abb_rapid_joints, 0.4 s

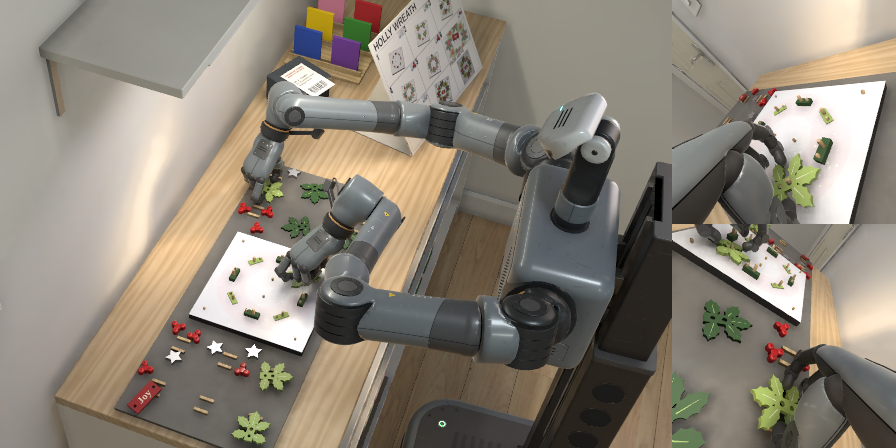R joints 51 45 -35 72 82 -77 -47, 668 -238 13, -1 -13 -99, 33 93 -13, 23, tips 17 19 108, 26 73 109, 6 44 64, -13 42 57. L joints 87 32 -91 110 65 -104 148, 511 -4 37, 1 -1 -100, -62 -78 0, 24, tips 16 -18 108, 26 -73 109, 6 -45 63, -14 -42 56. Torso joints 556. Base. Camera 241 1154 1486, 12 -67 -73, -96 -26 7
T_ROB_R: MoveAbsJ [50.8,45.3,-35.3,72.4,82.3,-77.2,-47.3], vmax, fine, tool0;
T_ROB_R: g_MoveTo 22.8;
T_ROB_R: Set_thumb [16.5,19.0,107.7];
T_ROB_R: Set_index [26.3,72.7,108.9];
T_ROB_R: Set_middle [5.6,44.1,64.2];
T_ROB_R: Set_ring [-13.5,42.1,56.9];
T_ROB_L: MoveAbsJ [86.8,31.9,-90.6,110.3,64.8,-103.8,148.2], vmax, fine, tool0;
T_ROB_L: g_MoveTo 24.3;
T_ROB_L: Set_thumb [16.4,-18.3,107.8];
T_ROB_L: Set_index [26.4,-73.3,109.1];
T_ROB_L: Set_middle [5.6,-44.8,63.5];
T_ROB_L: Set_ring [-13.5,-42.5,56.5];
Set_torso [556.3];
Set_base [0.0,0.0,0.0];

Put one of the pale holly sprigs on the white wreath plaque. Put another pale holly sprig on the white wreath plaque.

T_ROB_R: MoveAbsJ [51.0,45.4,-35.3,72.5,82.3,-77.4,-47.2], vmax, fine, tool0;
T_ROB_R: g_MoveTo 7.9;
T_ROB_R: Set_thumb [19.5,25.0,106.7];
T_ROB_R: Set_index [25.4,65.8,106.7];
T_ROB_R: Set_middle [5.6,45.0,63.2];
T_ROB_R: Set_ring [-13.5,43.1,55.9];
T_ROB_L: MoveAbsJ [93.1,34.4,-89.8,112.3,71.3,-103.8,147.6], vmax, fine, tool0;
T_ROB_L: g_MoveTo 30.3;
T_ROB_L: Set_thumb [16.4,-14.3,107.9];
T_ROB_L: Set_index [26.4,-78.3,109.1];
T_ROB_L: Set_middle [5.6,-42.8,70.7];
T_ROB_L: Set_ring [-13.5,-41.5,61.5];
Set_torso [553.5];
